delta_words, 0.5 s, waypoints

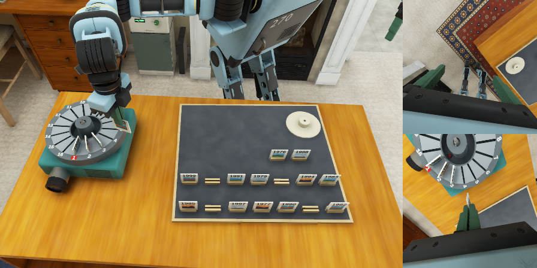R -216 613 514, 0 100 1, 36 -1 93, 2. L 605 535 802, 0 100 0, -83 0 -56, 110. Base. Camera 818, 0 80 60, 100 0 0

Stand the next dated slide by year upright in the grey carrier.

R left 61 down 28 away 18 cw 5 close 2 L up 1 tipaway 0 B500500500
